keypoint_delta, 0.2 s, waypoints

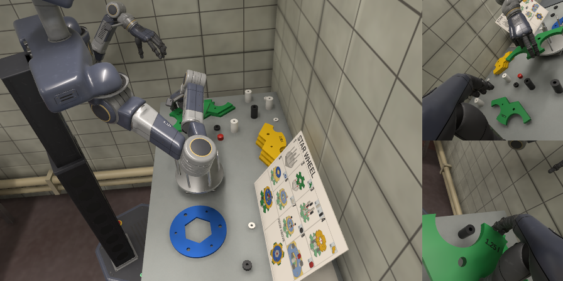R -172 776 973, 8 99 8, -69 0 72, 92, tips 15 -8 124, 24 100 125, 6 100 125, -10 42 56, -22 42 51. L -318 660 1254, 18 98 -10, -85 21 49, 96, tips 15 12 123, 21 -106 124, 4 -106 125, -13 -107 122, -28 -104 102. Base. Camera 974, -5 69 72, 100 7 0

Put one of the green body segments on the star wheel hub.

R489484451495501519502501483t502547499i498475502m500478499r500499501l500500500 L500500500 B500500500
